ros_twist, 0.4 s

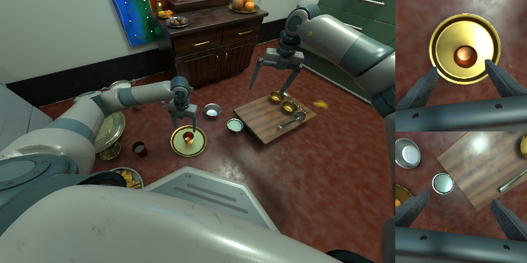R 708 -141 335, 0 0 -100, 0 -100 0, 128. L 508 211 150, -1 0 -100, 0 -100 0, 98. Camera 121 21 744, 53 16 -83, 29 -96 0

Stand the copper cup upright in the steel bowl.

right_twist: {linear: {x: 0.000, y: 0.000, z: 0.000}, angular: {x: 0.00, y: 0.00, z: 0.00}}
right_gripper: {position: 0.128}
left_twist: {linear: {x: 0.002, y: -0.015, z: -0.061}, angular: {x: 0.01, y: 0.00, z: 0.00}}
left_gripper: {position: 0.105}
